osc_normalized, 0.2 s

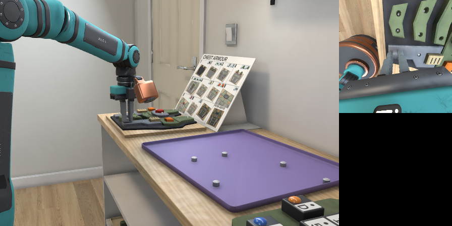R 395 526 50, 0 0 -100, 89 46 0, 15. Base. Camera 372 -739 333, 14 97 -21, 99 -14 0

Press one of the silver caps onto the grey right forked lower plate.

[0.001, -0.003, -0.027, 0.000, 0.000, 0.000, 0.87, 0.000, 0.000, 0.000]
